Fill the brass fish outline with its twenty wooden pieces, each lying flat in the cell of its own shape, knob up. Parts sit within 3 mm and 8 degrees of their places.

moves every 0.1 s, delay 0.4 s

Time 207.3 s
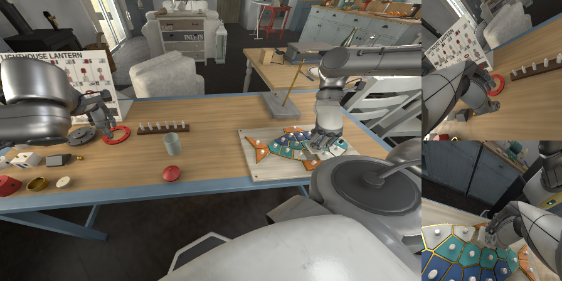C548 R592592331505600501480502402000t517541634i526561636m507553635r489547560e634512289 L414580338500600501544501410035t514475634i525424635m507424635r489457571e358520255 E474548

Rt497509497
Rt497509497
R500499499t497509497
Rt497509497
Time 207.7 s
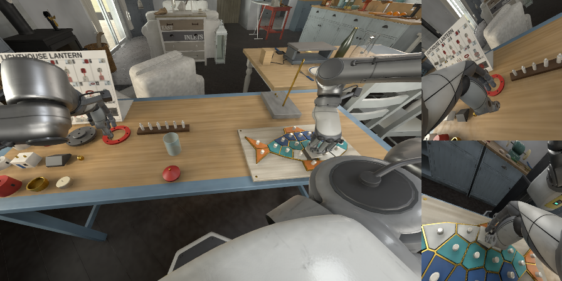C548 R593596331506600501482502402000t517540634i526561636m507553635r489547560e633512290 L414580338500600501544501410035t514475634i525424635m507424635r489457571e358520255 E474548

R500499499500501500500t497509497
R499500499499507500500t497509497
R498501500499513500500t497509497
R498501500499510500500t497509497m500501500
R499502499500504500500t497509497
R500504498t497509497
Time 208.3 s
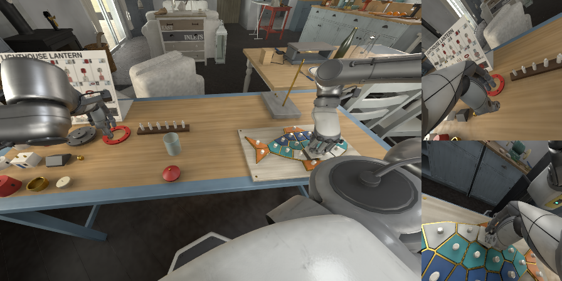C548 R593596331506600501481502402000t517540634i526561636m507553635r489547560e633512290 L414580338500600501544501410035t514475634i525424635m507424635r489457571e358520255 E474548

R500504498t497509497
R499503499t497509497
R498501498t497509497
R498500497t497509497
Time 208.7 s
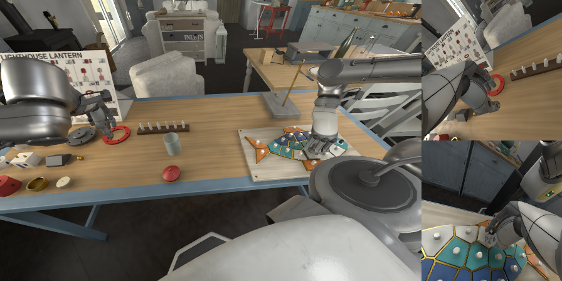C548 R592598331506600499469501405000t517540634i526561636m506553635r489547560e633512290 L414580338500600501544501410035t514475634i525424635m507424635r489457571e358520255 E474548

R498499497t497509497
R499500499498500502500t496509497
R501501500495500505500t496509497
R502502501494500506500t496509497
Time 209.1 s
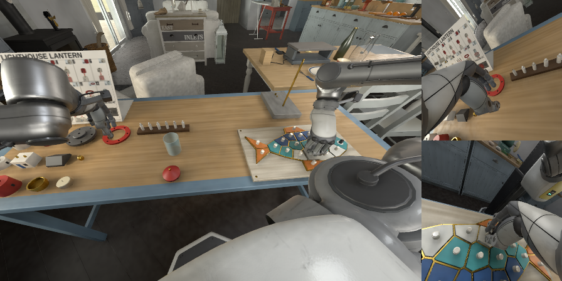C548 R592599331506600499469501405000t517540634i526561636m506553635r489547560e633512291 L414580338500600501544501410035t514475634i525424635m507424635r489457571e358520255 E474548

R502503502495500505500t496509497
R501501500497500503500t496509497
Rt496509497
Rt496509497
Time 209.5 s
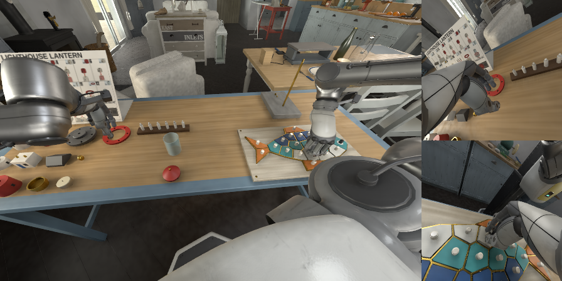C548 R592600331503600496469497405000t517540634i526561636m506552635r489547560e633513292 L414580338500600501544501410035t514475634i525424635m507424635r489457571e358520255 E474548

Rt496509497
Rt497507498i498493498
Rt499502499i499498499m500501500
Rt500499500i500501500
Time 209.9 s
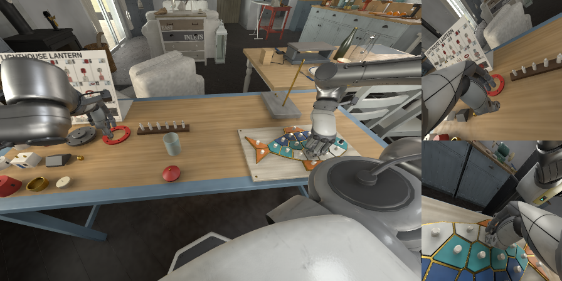C548 R592601331498600491469491405001t517540634i526561636m506553634r489547560e633514294 L414580338500600501544501410035t514475634i525424635m507424635r489457571e358520255 E474548

R500498499
Rt500499500m500502500
Rt500499500i500501500
R499498499t499497500i500503500m500504501
R499494499t499493500i500507499m500511501r500499503
R500489499t498490500i499509499m500517500r500497506
R499484501500502500500t498488500i499510499m500517500r500497507
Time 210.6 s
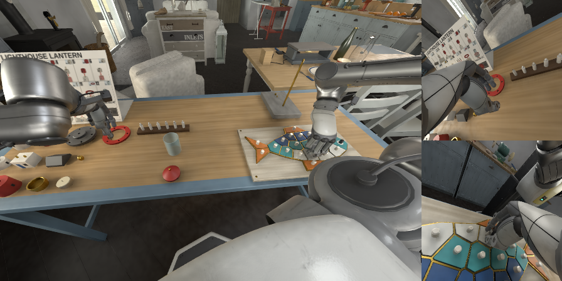C548 R592600331498600491469491405004t517538634i526563636m506554634r489547560e633514294 L414580338500600501544501410035t514475634i525424635m507424635r489457571e358520255 E474548

R498480504500504500500i500507500m500513500r500498507
R496479508501506499500r500499505
R495478512501508499500t500499500
R494476515502511499500t500501500r500500502
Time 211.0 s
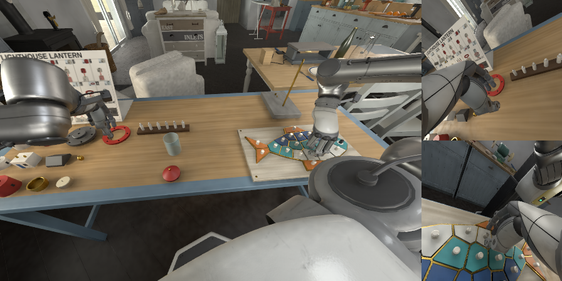C548 R592596332498600491468491406026t515529634i525572635m506570635r489544566e633513293 L414580338500600501544501410035t514475634i525424635m507424635r489457571e358520255 E474548

R493475517502512499500
R493474517502513499500
R493472518502513499500
R493472518503513499500
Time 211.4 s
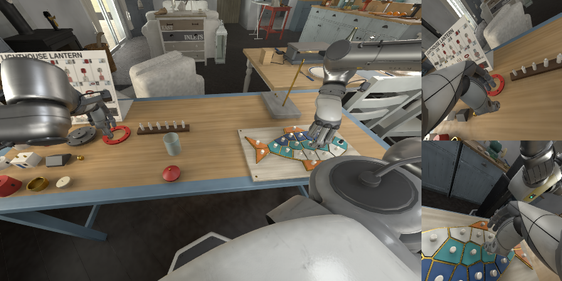C548 R590587337498600493457493410035t514524634i526576635m506576635r489543571e633512292 L414580338500600501544501410035t514475634i525424635m507424635r489457571e358520255 E474548

R492472517502513499500
R493473516502512500500
R494474515502510500500
R495476511502508500500
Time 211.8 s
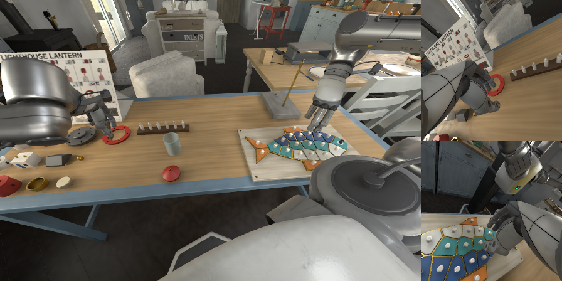C548 R587575345499600497440497420035t514525634i526576635m506576635r489543571e633512292 L414580338500600501544501410035t514475634i525424635m507424635r489457571e358520255 E474548

R496480508501506500500
R497486505501504500500
R498491502501502500500
R499495500
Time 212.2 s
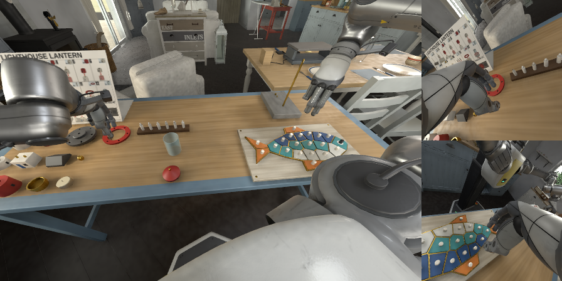C548 R585565352499600499429498430035t514525634i526576635m506576635r489543571e632512294 L414580338500600501544501410035t514475634i525424635m507424635r489457571e358520255 E474548

R500498499
hold
hold
hold
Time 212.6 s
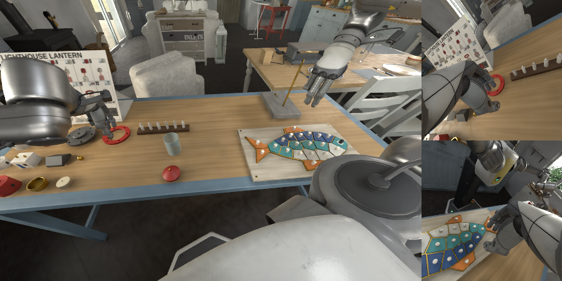C548 R584560354499600500425499433035t514525634i526576635m506576635r489543571e632512295 L414580338500600501544501410035t514475634i525424635m507424635r489457571e358520255 E474548

hold
hold
hold
hold
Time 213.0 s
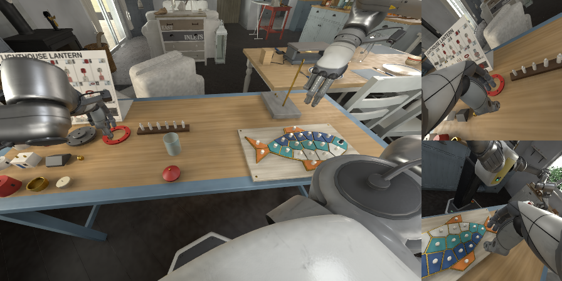C548 R584560354499600500425499433035t514525634i526576635m506576635r489543571e632512295 L414580338500600501544501410035t514475634i525424635m507424635r489457571e358520255 E474548

hold
hold
hold
hold
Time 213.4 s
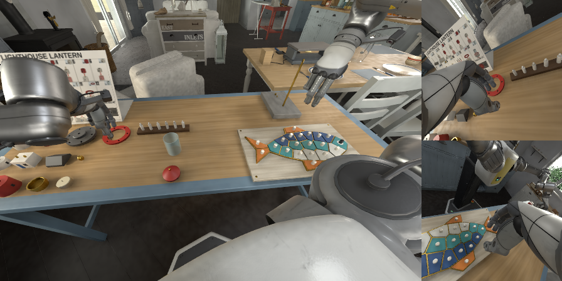C548 R584560354499600500425499433035t514525634i526576635m506576635r489543571e632512295 L414580338500600501544501410035t514475634i525424635m507424635r489457571e358520255 E474548

done
